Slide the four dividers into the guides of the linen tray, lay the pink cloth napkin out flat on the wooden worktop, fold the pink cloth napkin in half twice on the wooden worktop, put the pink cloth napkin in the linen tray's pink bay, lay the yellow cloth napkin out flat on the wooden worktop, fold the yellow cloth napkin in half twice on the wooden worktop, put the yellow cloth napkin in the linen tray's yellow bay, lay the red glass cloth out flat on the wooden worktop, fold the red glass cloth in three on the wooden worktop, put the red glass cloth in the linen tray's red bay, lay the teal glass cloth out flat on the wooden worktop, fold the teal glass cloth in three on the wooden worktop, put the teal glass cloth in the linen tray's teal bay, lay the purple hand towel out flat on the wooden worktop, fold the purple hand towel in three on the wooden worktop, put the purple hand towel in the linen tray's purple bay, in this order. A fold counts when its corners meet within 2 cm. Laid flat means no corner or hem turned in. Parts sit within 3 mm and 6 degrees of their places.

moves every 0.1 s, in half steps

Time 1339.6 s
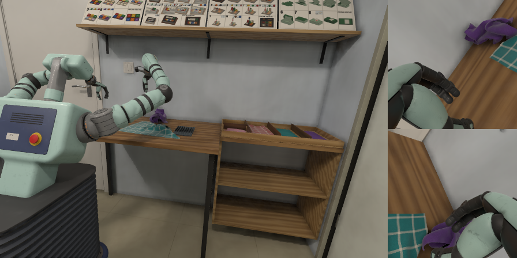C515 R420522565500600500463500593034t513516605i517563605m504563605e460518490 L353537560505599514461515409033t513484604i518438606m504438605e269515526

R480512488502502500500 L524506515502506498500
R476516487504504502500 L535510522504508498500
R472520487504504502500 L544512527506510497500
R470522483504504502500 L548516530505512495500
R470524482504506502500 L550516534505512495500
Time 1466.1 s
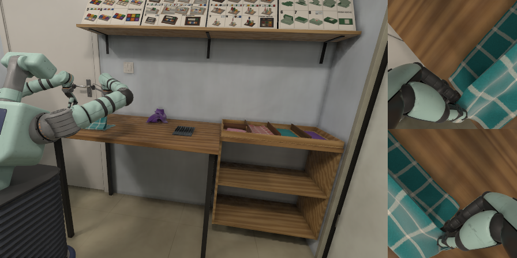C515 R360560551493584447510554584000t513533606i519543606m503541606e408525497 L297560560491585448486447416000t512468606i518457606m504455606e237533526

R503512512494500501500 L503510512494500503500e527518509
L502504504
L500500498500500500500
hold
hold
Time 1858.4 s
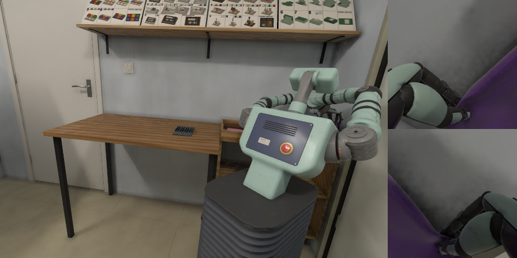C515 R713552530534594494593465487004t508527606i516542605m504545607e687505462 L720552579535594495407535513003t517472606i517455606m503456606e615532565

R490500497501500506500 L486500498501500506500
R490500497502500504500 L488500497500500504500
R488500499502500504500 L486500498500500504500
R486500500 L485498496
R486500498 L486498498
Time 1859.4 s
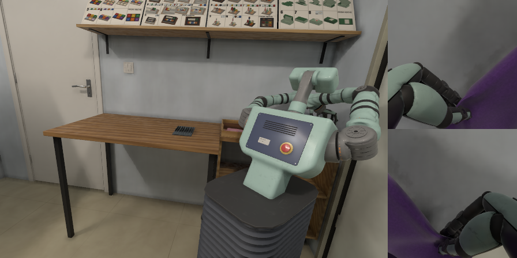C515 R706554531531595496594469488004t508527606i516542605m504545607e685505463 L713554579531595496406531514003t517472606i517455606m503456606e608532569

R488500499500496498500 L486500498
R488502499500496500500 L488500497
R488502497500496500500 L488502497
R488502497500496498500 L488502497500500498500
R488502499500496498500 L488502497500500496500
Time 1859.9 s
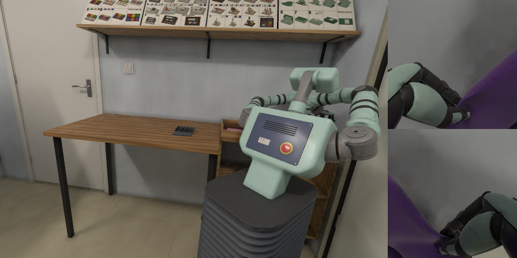C515 R703555531532595497594467491004t508527606i516542605m504545607e684505464 L710555580532594495407533514003t517472606i517455606m503456606e604533571

R488504497500496498500 L488502499
R488504497500496496500 L488502499500500498500
R490504497502496496500 L488504497500500496500
R488504497502496498500 L488504497
R488504497500496498500 L490504497500500498500
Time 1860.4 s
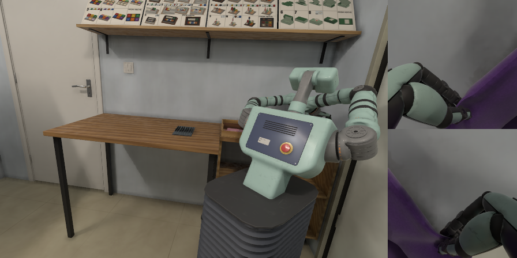C515 R699558532536593498593464495004t508527606i516542605m504545607e683505464 L707557580535593495408536514003t517472606i517455606m503456606e599534573

R490502497500496496500 L490504499500500498500
R492502499500496498500 L490502499500500498500
R494502499500496498500 L492500499500500498500
hold
hold
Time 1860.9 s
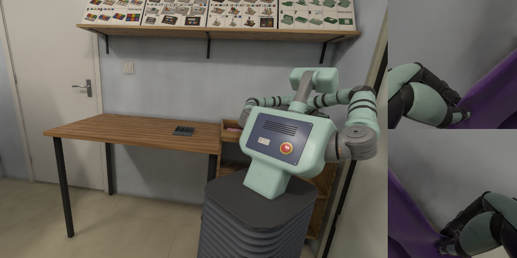C515 R698559532538593499593462498004t508527606i516542605m504545607e683505465 L705559581537593495408537513003t517472606i517455606m503456606e597535574

hold
hold
hold
L502496496
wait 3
R496498497 L496498497
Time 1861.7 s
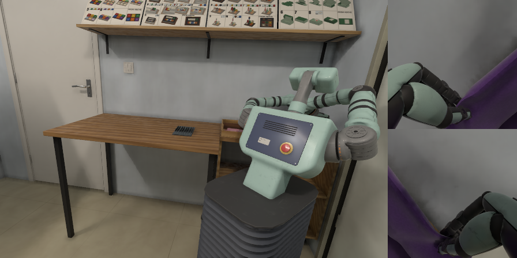C515 R698559532537593499593463498004t508527606i516542605m504545607e683505465 L706559581537593495408537513003t517472606i517455606m503456606e597535574

R496500497 L494500497500500498500
R494502499502498498500 L494504499
R494506499502496498500 L494506499502500498500
R494506497500496498500 L494506497502500496500
R492504497500496498500 L493506495
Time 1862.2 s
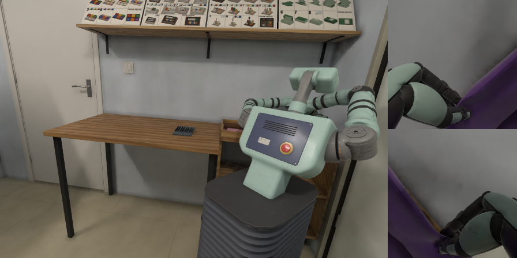C515 R697561532539592500592461501004t508527606i516542605m504545607e683505465 L704561581539592495409540513003t517472606i517455606m503456606e595537575

R492504499 L492508497500500498500
R494508499500498498500 L492508497500500498500
R494510497500496498500 L494508499500500498500
R494508497502496498500 L496508498500500498500
R496508497502496498500 L496508497500500498500
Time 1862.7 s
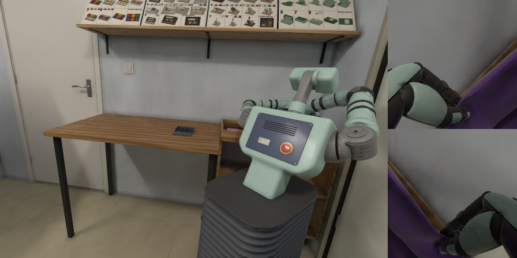C515 R695564532541591502591459503004t508527606i516543606m504545607e682506466 L703564581541591495410542513003t517472606i517455606m503456606e592539576

R496510497 L494506497500500498500
R494508497500496498500 L492506497500500498500
R494508499 L494508499500500496500
R494508499500496498500 L496508498
R496506497 L496506497
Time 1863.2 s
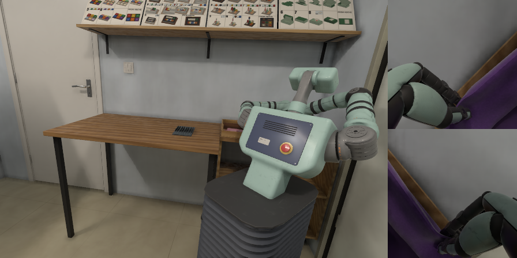C515 R694567533542591503590458507004t508527606i516543606m504545607e682508467 L701567581543590494411544513003t517472605i517455606m503456606e590541576

R498504496502498498500 L496506497500500498500
R496504497502498498500 L496504497
L496500497
hold
hold
hold
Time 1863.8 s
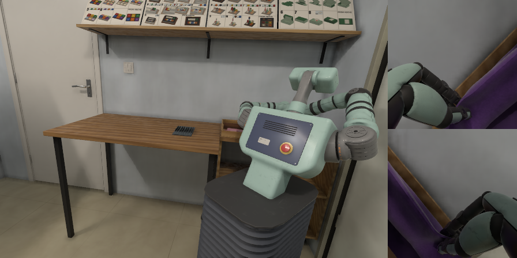C515 R693568533543590504590457507004t508527606i516543606m504545607e682508467 L701568581544590494411544513003t517472605i517455606m503456606e589542577

Rt506520494i500490496m500493496 L498496496502500502500t497484494i500512495m501506497
R498498498500500502500t505515496i501495498m500495497 L497496494t497489496i500507497m501502498
R496496498498500504500t504504498i502505500m500504498 L495494495500500504500t496499499i500496499m500494499
R496494497498500504500t504506499m500500499 L495494495501500506500t495497499i500498499m500497499
R496494497501500506500t505502498i501509499m500505498e512512499 L496492497503500508500t495503499i500493499m500492499
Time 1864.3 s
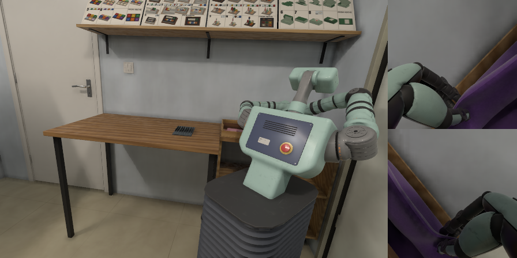C515 R692568533540591503591460508007t510527605i518545606m504548606e682508467 L700568581541591495410541513008t514472605i518451606m503451606e589541577

R496492498501500508500t505505499i500506499m500500499 L496490498501500508500t496500499i500497499m500496499e512488497
R496492500499500506500t504499498i500512497m500506499 L496490498501500506500t497506499i500492498m500491499
R494488499498500504500t503500499i500507497m500503500 L492488499502500504500t499503500i500497500m500497500
R492490497500500504500t502494499i500509498m500508500 L490492499501500506500t501507500i500493500m500494500
R492490499501500506500t499494500i500502501m500504500 L492490497501500506500t501504500i500497501m500497501
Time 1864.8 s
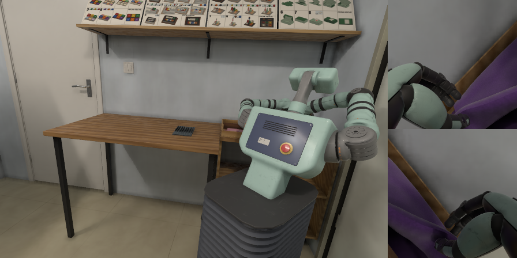C515 R691567533536593502593464508016t515527604i518557603m503554605e683508467 L698567582536593496408536513021t512477604i518444605m503443605e589537576

R492490499t498491501i500504502m500507500 L494490497500500504500t501505500i500496500m500496500
R492490499500500504500i500501502 L492488497500500504500m500498500
R492490499500500504500 L492488497500500504500i500498500m500498500
R492488499501500506500i500501500 L492488497501500506500t500502500
R492486499499500506500t500499500 L492486497501500506500
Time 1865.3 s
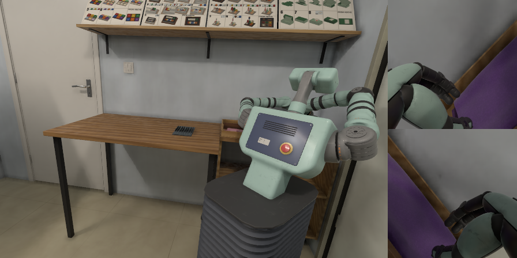C515 R688564534531595502595469508030t513518605i518561605m503561605e683507466 L696565582531595496406531514030t512482604i518440605m503439605e589535576

R492484499499500506500t500499500m500501500 L490484497503500506500i500499500m500499500
R490484499 L490484499503500506500
R490482499500500504500t500499500i500501500 L490482499i500499500
R492480499501500506500t500499500 L492478499500500504500
R492476497t500499500m500501500 L492474497501500506500t500501500i500499500m500499500
